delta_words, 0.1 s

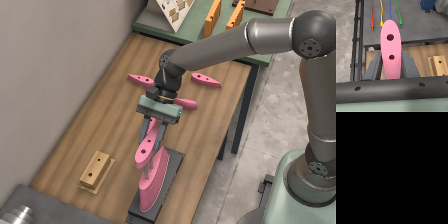R -64 916 556, -30 67 -68, -92 0 40, 34. Base. Camera 1985, -1 81 58, 100 2 0

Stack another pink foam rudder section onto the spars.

R down 5 tipaway 1 close 34
